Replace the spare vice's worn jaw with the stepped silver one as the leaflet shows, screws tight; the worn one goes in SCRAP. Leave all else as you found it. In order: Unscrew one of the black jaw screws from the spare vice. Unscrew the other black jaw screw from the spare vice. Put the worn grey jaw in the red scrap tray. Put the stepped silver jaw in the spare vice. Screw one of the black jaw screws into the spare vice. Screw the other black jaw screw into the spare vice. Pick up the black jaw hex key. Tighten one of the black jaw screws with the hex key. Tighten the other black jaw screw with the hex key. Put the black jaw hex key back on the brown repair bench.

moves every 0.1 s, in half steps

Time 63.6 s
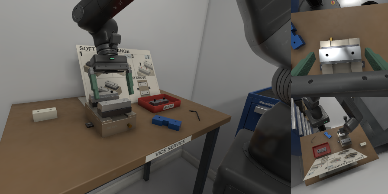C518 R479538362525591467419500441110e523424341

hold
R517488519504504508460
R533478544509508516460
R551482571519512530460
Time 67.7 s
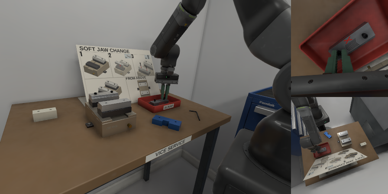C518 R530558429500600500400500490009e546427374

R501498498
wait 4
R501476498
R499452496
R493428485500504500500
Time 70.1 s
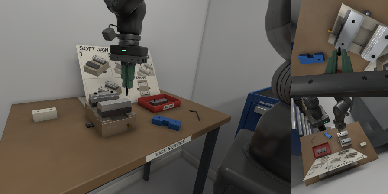C518 R488532367500600500410500543008e544410330

hold
hold
hold
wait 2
R501498503
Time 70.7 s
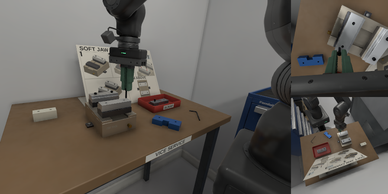C518 R488533367500600500410500543008e544410330

hold
hold
hold
R495504502
R489508507
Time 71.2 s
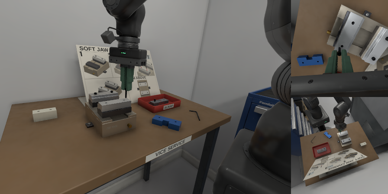C518 R487533367500600500410499543008e543410330

R492508506
R499506502
R503504499
R503504499
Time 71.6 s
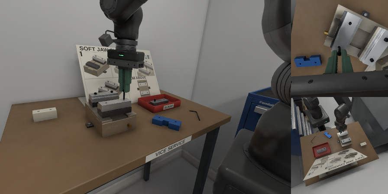C518 R486535368500600500410500543008e541411331

R503506499
R503506499
hold
hold
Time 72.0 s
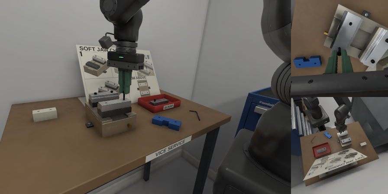C518 R486536368500600500410500543008e540412331

hold
R501504498
R501512498
R501514498
R501512498
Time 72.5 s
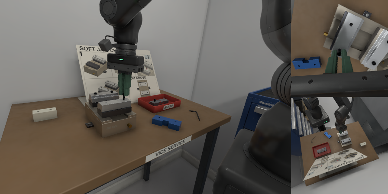C518 R485538368500600500410500543008e539412332

R503510499
R503508499
R502506501
R502506501
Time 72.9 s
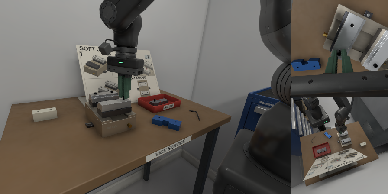C518 R486540367500600500410500543008e538413332

hold
R503502499
hold
hold
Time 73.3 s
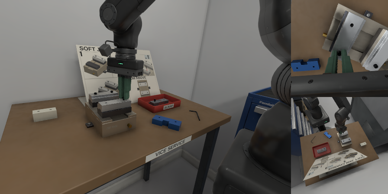C518 R485541368500600500410499543008e537413332

R503500497500546500500
R503500497500592500500
R503500497498610499500
R503500497498612499500
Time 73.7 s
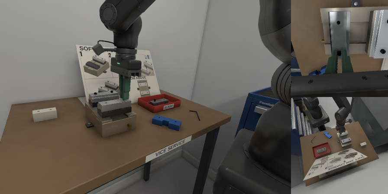C518 R486541367500600501435499576008e537413332

R504500495500612500500
R504500495500612500500
R502500494500612500500
R502500494498612499500
